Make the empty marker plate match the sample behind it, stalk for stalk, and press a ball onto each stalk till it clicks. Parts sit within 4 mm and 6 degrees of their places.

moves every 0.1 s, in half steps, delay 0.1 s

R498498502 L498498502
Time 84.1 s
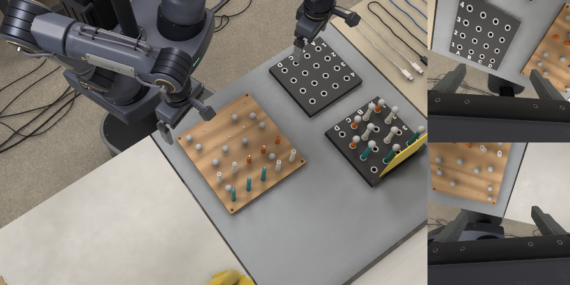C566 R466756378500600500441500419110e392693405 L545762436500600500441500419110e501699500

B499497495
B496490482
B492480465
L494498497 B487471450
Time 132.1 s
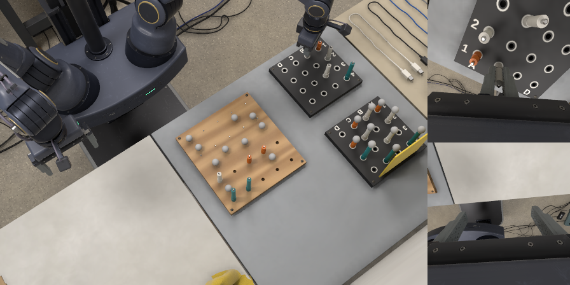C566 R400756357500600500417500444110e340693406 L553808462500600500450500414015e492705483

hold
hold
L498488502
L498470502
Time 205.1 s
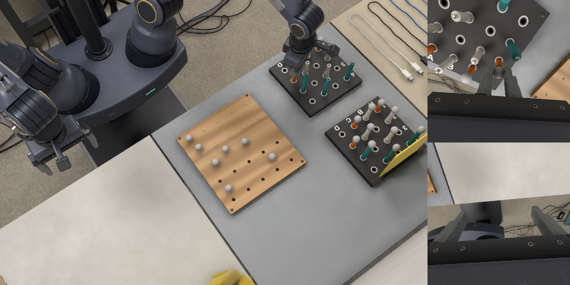C566 R400756357500600500417500444110e340693407 L541802440500600500449500414018e489703482

L498514502
L498508500
L498498500
L498490500
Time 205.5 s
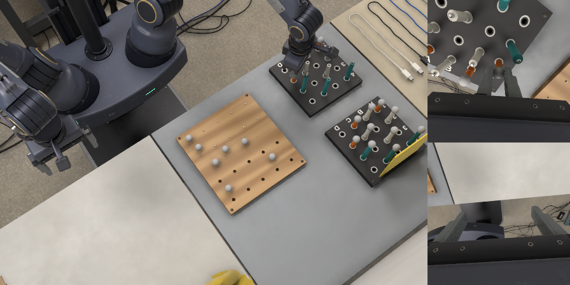C566 R400756357500600500417500444110e340693407 L541803440500600500450500414018e490703482

L498488500
hold
hold
hold
L498506500
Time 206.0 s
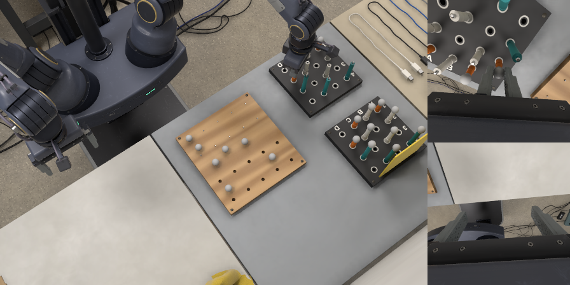C566 R400756357500600500417500444110e340693407 L541802440500600500450500414018e489703482

L498512500
hold
L496502500498500500515
L498504500498500500514
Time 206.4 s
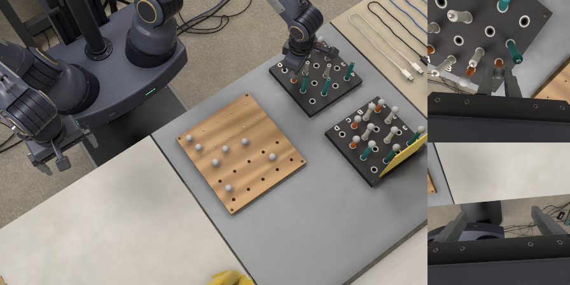C566 R400756357500600500417500444110e340693407 L541803440500600500450500414018e490703482

hold
hold
hold
L498498502
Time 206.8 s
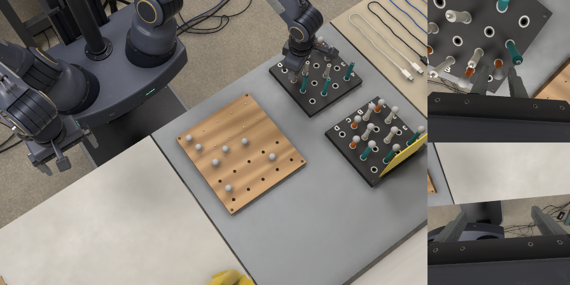C566 R400756357500600500417500444110e340694406 L541804440500600500450500414032e490703482

L496492502
L498478502
L498460498
L494438482
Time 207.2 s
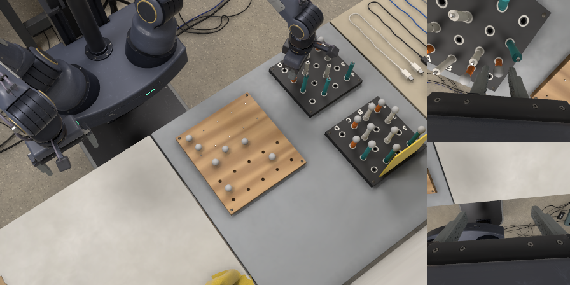C566 R400756357500600500417500444110e340693407 L541800440500600500450499414032e488702483

L488430463
L478456434
L471490408
L468514397
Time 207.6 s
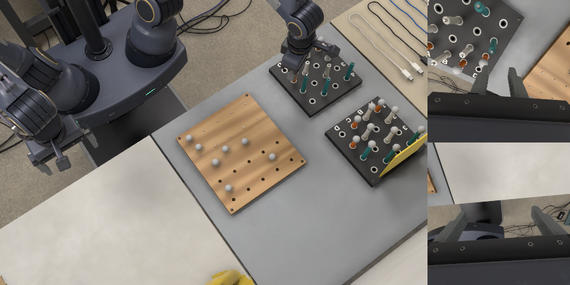C566 R400756357500600500417500444110e340693407 L536791423500600500450500414032e487701479

L468522399
L468524399
L468526399
L469526400
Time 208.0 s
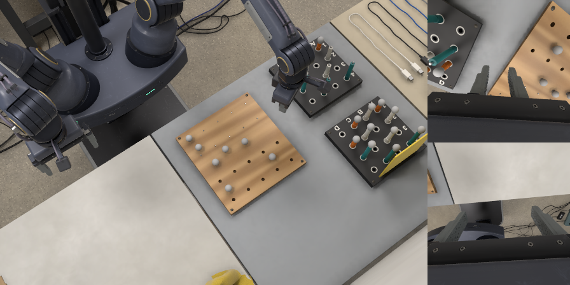C566 R400756357500600500417500444110e340693407 L530796404500600500450500414032e491706465

L468526399
L471528402
L474530410
L480530434
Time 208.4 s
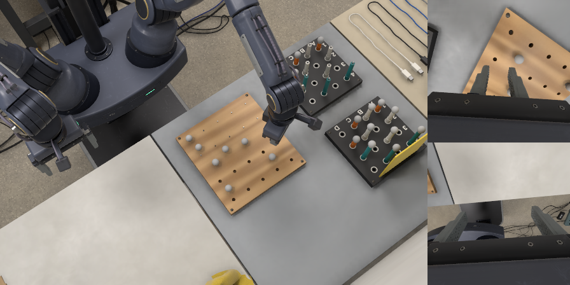C566 R400756357500600500417500444110e340693407 L523804381499600500450500414032e492714448

L486526461
L494514482
hold
hold
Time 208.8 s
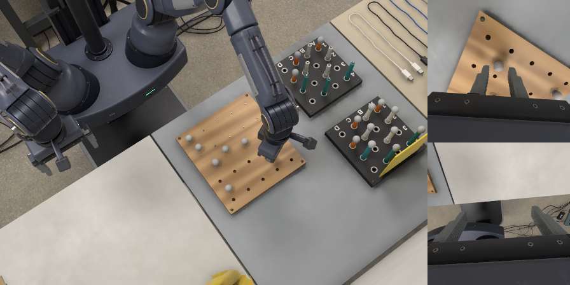C566 R400756357500600500417500444110e340693407 L522806377500600500450500414032e492718443

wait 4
L500498504
hold
hold
hold
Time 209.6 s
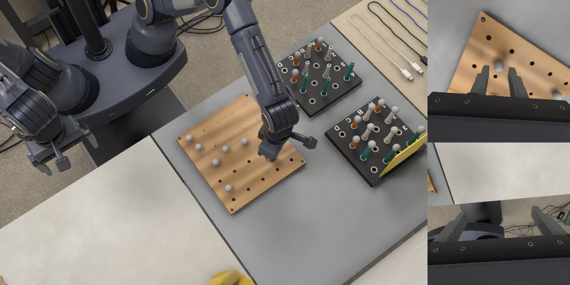C566 R400756357500600500417500444110e340693407 L522806378500600500450499414032e492718444

L498516502
L496532502
L496532502
L498520500
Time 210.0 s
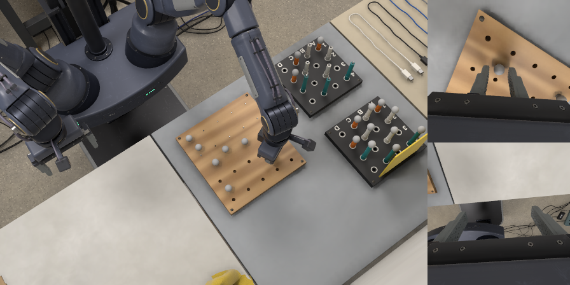C566 R400756357500600500417500444110e340693407 L522812378500600500450500414032e493719443

L500510502
hold
hold
L498498500500500500468
hold
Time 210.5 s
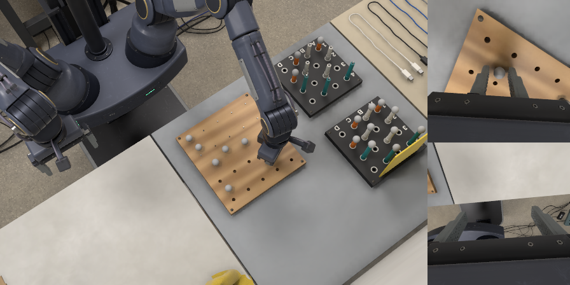C566 R400756357500600500417500444110e340693407 L522813378500600500450500414032e493720442

hold
hold
hold
hold
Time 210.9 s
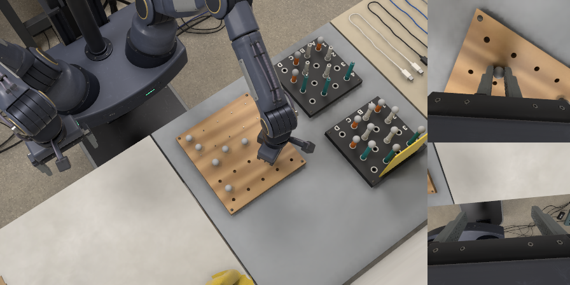C566 R400756357500600500417500444110e340693407 L522813378500600500450500414018e493720442

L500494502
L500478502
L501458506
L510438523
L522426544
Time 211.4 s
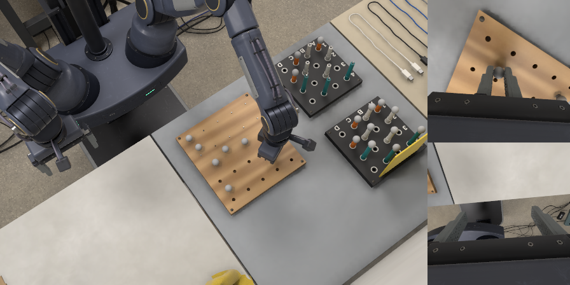C566 R400756357500600500417500444110e340693407 L522807378500600500450500414018e492716445

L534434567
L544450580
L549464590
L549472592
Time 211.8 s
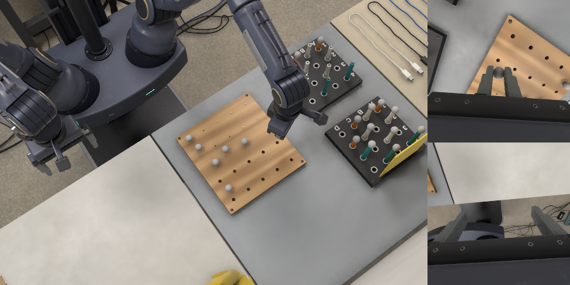C566 R400756357500600500417500444110e340693407 L532793396500600499450499414018e492709459

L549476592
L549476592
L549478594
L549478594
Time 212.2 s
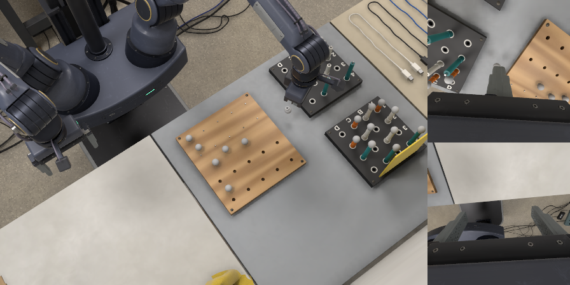C566 R400756357500600500417500444110e340693407 L542789413500600499449499414000e492706470

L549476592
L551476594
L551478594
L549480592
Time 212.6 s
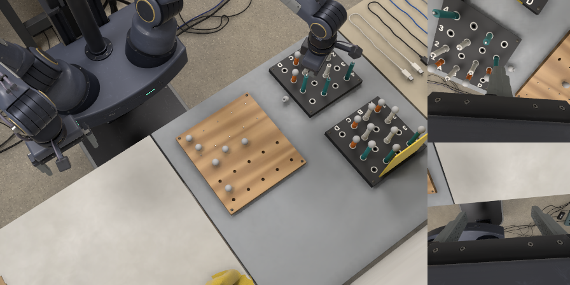C566 R400756357500600500417500444110e340693407 L554784435499600499449499414000e492705478

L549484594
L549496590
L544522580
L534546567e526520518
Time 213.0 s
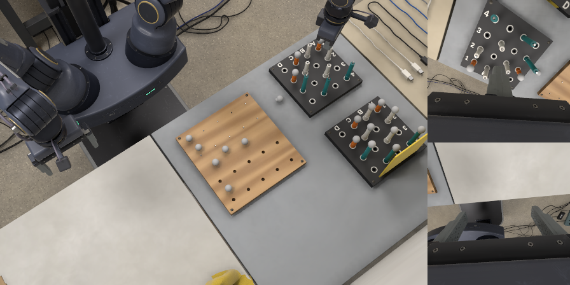C566 R400756357500600500417500444110e340693407 L564783452500600499449499414000e495707483

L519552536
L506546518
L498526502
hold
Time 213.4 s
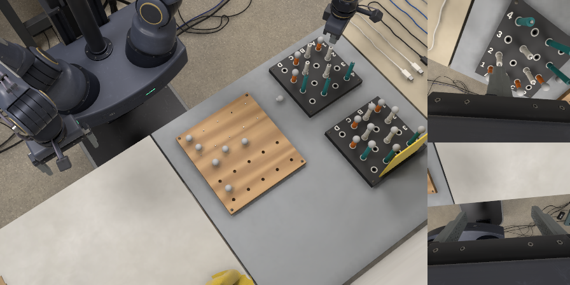C566 R400756357500600500417500444110e340693406 L568793459499600500449499414000e498710484

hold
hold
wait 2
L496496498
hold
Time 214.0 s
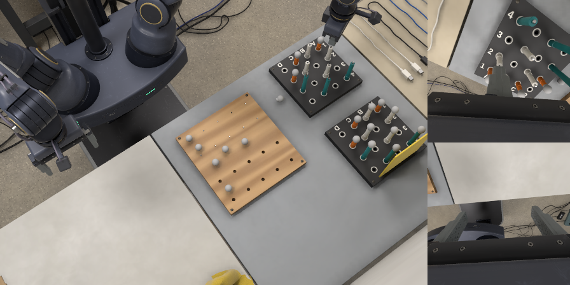C566 R400756357500600500417500444110e340693407 L568794459500600500450500414000e498710484

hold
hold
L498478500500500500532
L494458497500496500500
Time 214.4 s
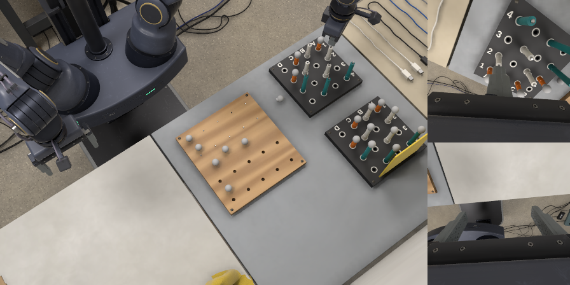C566 R400756357500600500417500444110e340693407 L568792459500600500450500414000e498709484

L472454475500482500500
L445466453500470500500
L432480442500464500500
L428492438500462500500
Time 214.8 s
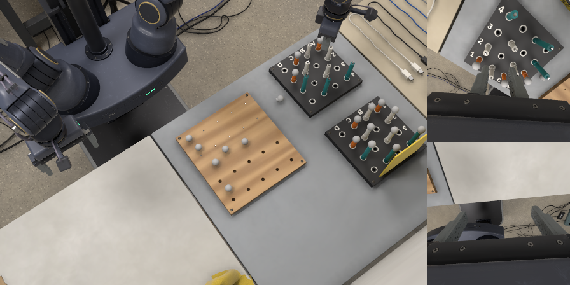C566 R400756357500600500417500444110e340693407 L558785450500600500467500406032e491704484

L426498437500460500500
L426500435500460500500
L426504435500460500500
L430514438500462500500
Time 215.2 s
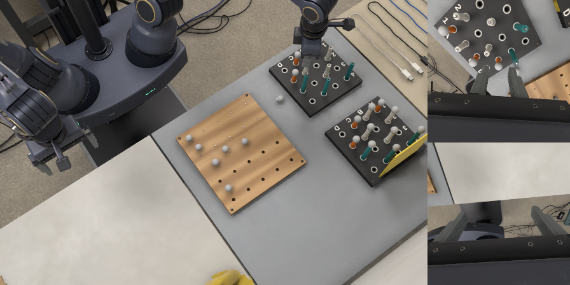C566 R400756357500600500417500444110e340693406 L543786436500600500496500400032e485700482

L434532444498462500500
L445552453498464500500
L467576473500472500500
L485592489500484500500
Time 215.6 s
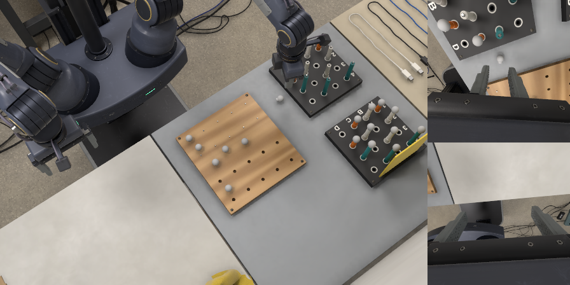C566 R400756357500600500417500444110e340693407 L531797426500600500521500402032e485700477

L496580498498494500500
L498556502498498500500
L498526502
L498508502
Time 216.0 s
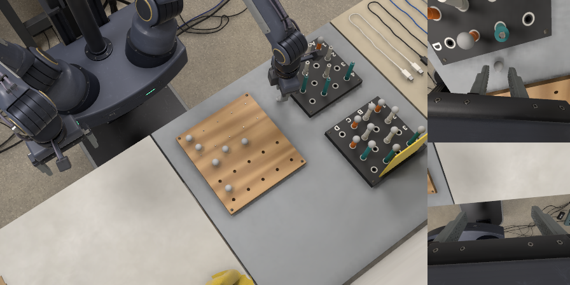C566 R400756357500600500417500444110e340693407 L531810426500600500524500403032e489704472

hold
hold
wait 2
L498514500
L498530500
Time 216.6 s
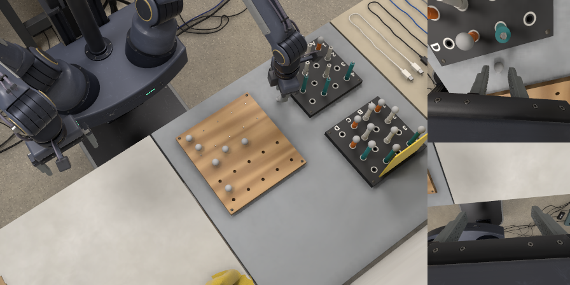C566 R400756357500600500417500444110e340693407 L531812426500600500524500403032e490704472

L500532502
L500520502
L498510500
hold
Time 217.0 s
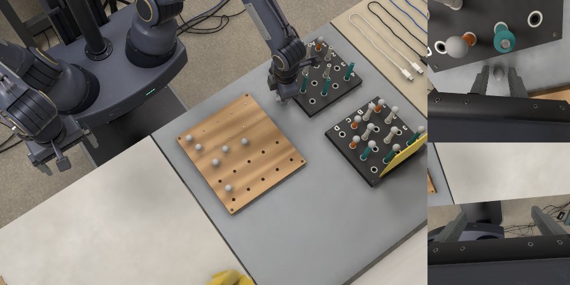C566 R400756357500600500417500444110e340693407 L531817426500600500524500403032e492706470

hold
L498498500500500500468
hold
hold
hold
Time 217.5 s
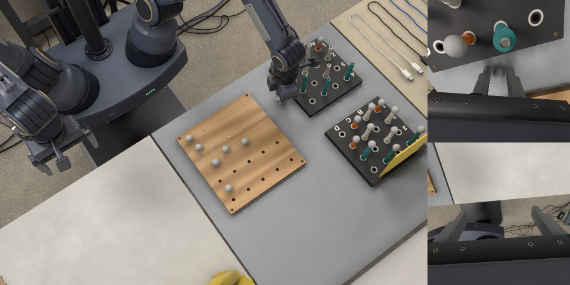C566 R400756357500600500417500444110e340693407 L531817426500600500524500403019e492706470

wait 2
L500496502
L500486502
L498476500
L498466500
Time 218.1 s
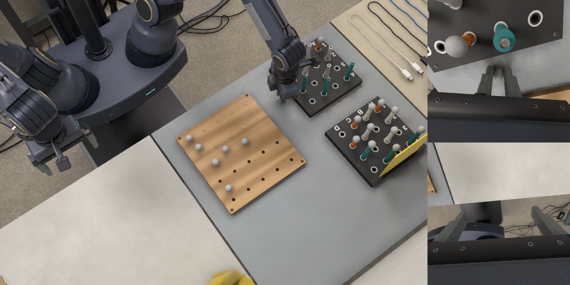C566 R400756357500600500417500444110e340693407 L531815426500600500524500403018e491705471

L497460494500496500500
L493462467500484500500
L486470435500472500500
L482484417500466500500e504512455
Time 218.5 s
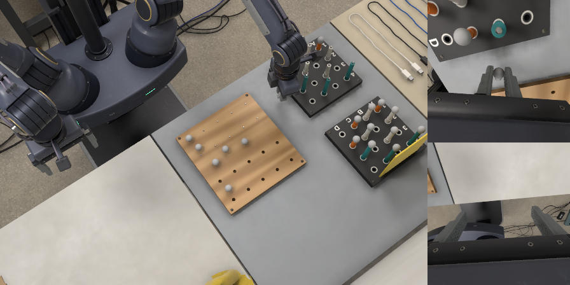C566 R400756357500600500417500444110e340693407 L530807421500600500532500405018e488704469

L482494411500464500500
L481498409500464500500
L481498409500464500500
L481498407498464498500
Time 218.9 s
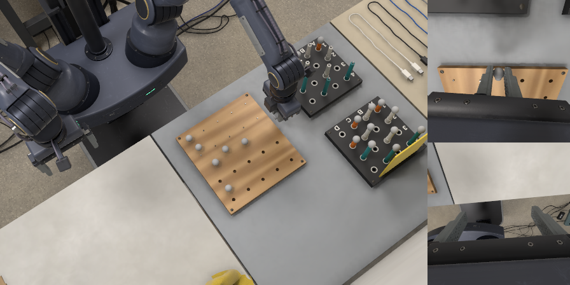C566 R400756357500600500417500444110e340693407 L526806401500600500556500417018e489708456

L481500407498464498500
L482504411500466500500
L482510417500468500500
L489520445498478500500
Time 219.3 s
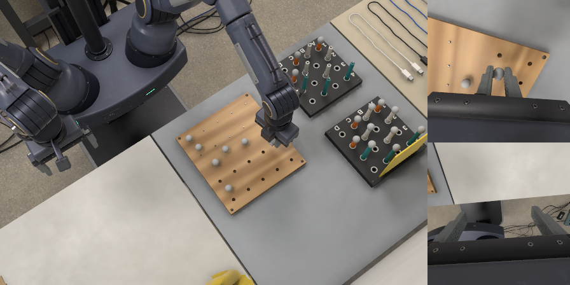C566 R400756357500600500417500444110e340693407 L522807382500600501576501435018e486715441

L496526478498488498500
L500518496
L498506500
hold
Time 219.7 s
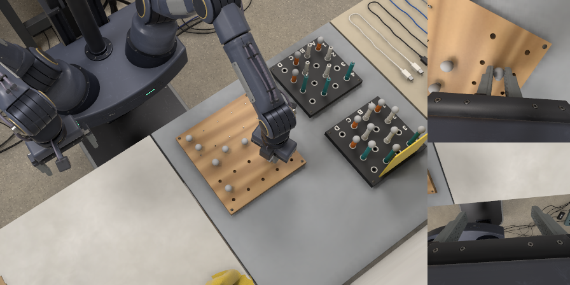C566 R400756357500600500417500444110e340693407 L521811376500600500581500441018e486717438

hold
hold
hold
L500500504
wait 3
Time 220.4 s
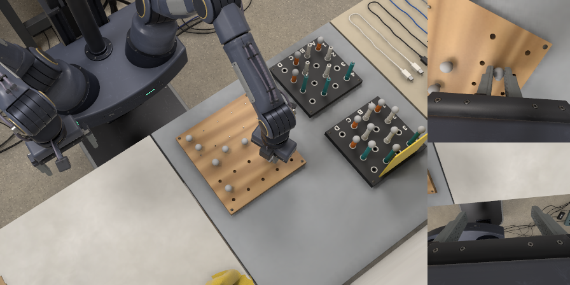C566 R400756357500600500417500444110e340693407 L521811377500600500581500441018e486717438

L498506502
L498512502500500500515
L500508502500500500514
hold
hold
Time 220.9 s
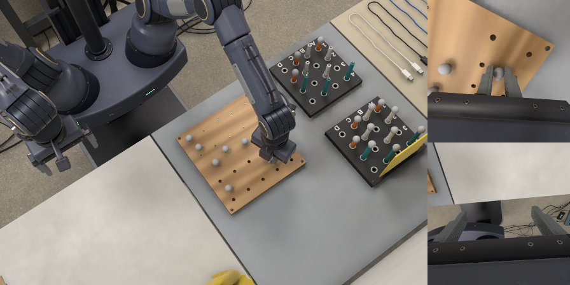C566 R400756357500600500417500444110e340693407 L521813377500600500581500441018e487718437

hold
hold
L498500500498500502500
L498496500489500509500
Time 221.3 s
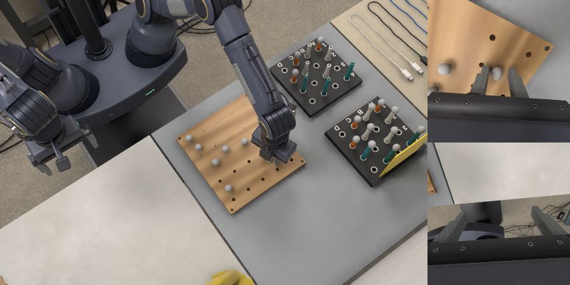C566 R400756357500600500417500444110e340693407 L521813377500600500581500441032e487718438

L498492500477500516500
L498488500472500521500
L496490498470500521500
L496492498470500521500
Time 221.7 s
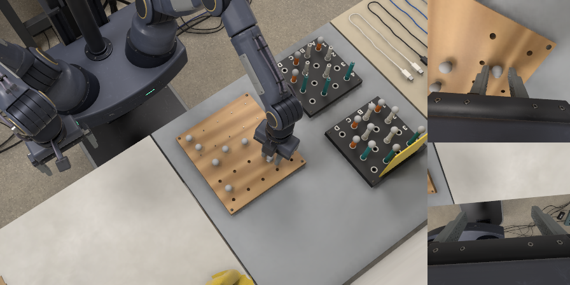C566 R400756357500600500417500444110e340693407 L520811376486597481581500441032e493717446

L498496500470500521500
L498498500472500521500
L498496498472500521500
L496496498470500521500
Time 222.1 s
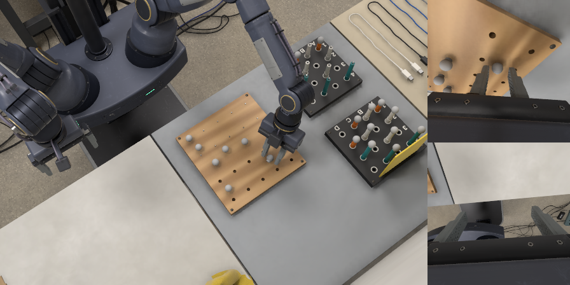C566 R400756357500600500417500444110e340693407 L520811375472588461581500441032e501719456

L498496500472500519500
L498496500483500512500
L498498500
hold
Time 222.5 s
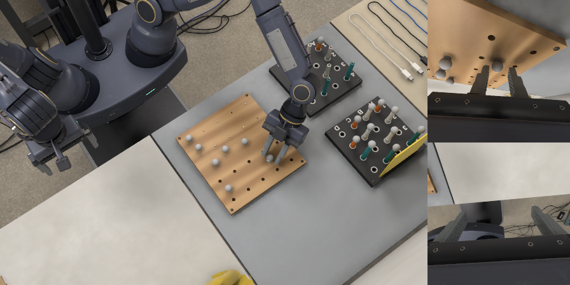C566 R400756357500600500417500444110e340693407 L520810375464579450581500441032e506722461

hold
L496502504494494505500
L495506507487488509500
L496508504483486510500
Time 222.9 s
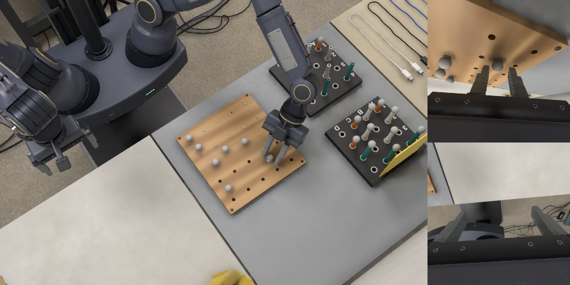C566 R400756357500600500417500444110e340693407 L520811376464577447583500444032e507723464

L498508502485488509500
L498504500490492505500
hold
hold
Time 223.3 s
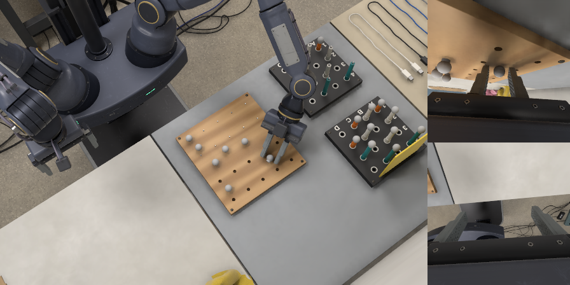C566 R400756357500600500417500444110e340693407 L519812376464569437587499450032e510724467

L500498502500500500468
hold
hold
hold
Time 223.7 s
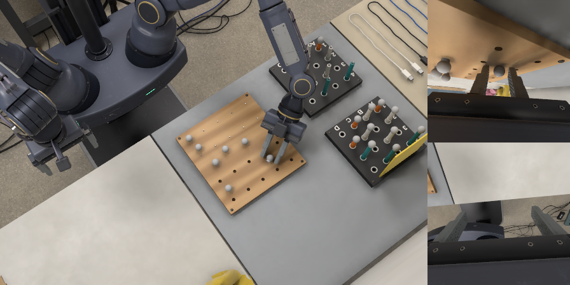C566 R400756357500600500417500444110e340693407 L520812376464569437587500450027e510725467

hold
hold
L498496500
L498486500
L498478500
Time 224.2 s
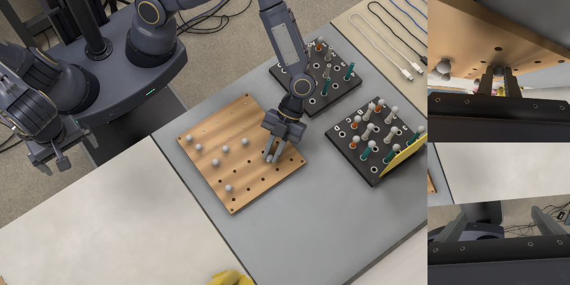C566 R400756357500600500417500444110e340693407 L519812376464569437587500450018e509724467

L498480502502504496500
L498488502505508489500
L498494502510514483500
L498496500514520477500
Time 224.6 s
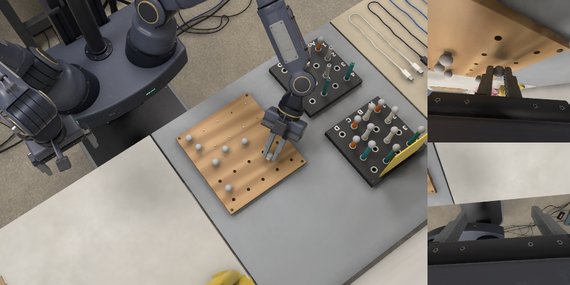C566 R400756357500600500417500444110e340693407 L519809376465573441584496446018e507721466

L498498500515522472500
L498498502513520471500e480486478
L498498502513520471500
L500498502515522472500
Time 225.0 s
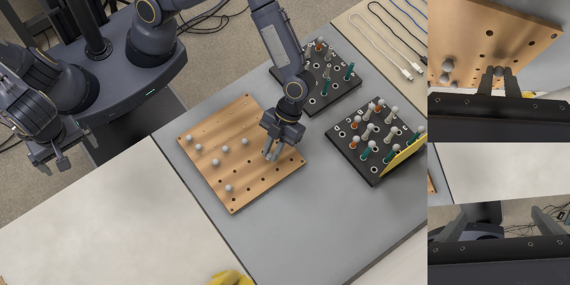C566 R400756357500600500417500444110e340694407 L519809376475586455571485432018e502717461

L500498500515522472500
L500500500515522472500
L500498502515522472500
L500498502514522473500
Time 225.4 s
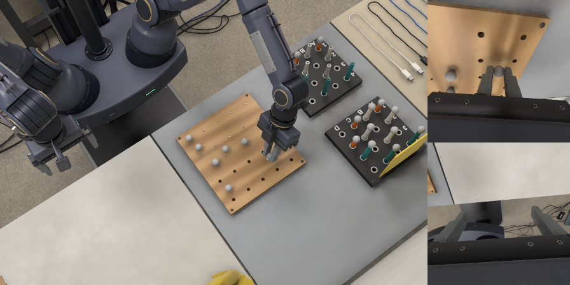C566 R400756357500600500417500444110e340694407 L520809376485593467557481420018e496714455

L500498500513522471500
L500500500515522470500
L500500502515522470500
L500500502515522472500
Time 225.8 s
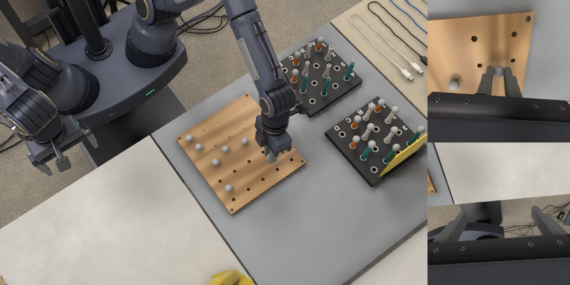C566 R400756357500600500417500444110e340694407 L520809376501598479539480410018e490712449

L498500502515522472500
L500500502514520473500
L500500502513522471500
L500500502515522470500
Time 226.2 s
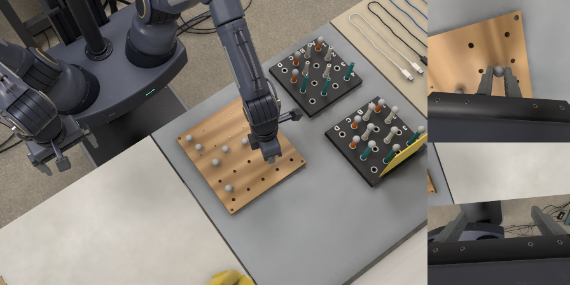C566 R400756357500600500417500444110e340694407 L520809376519597487520484403018e483710444

L500500502515522472500
L500500502515522472500
L500500502514520473500
L500500502512520473500
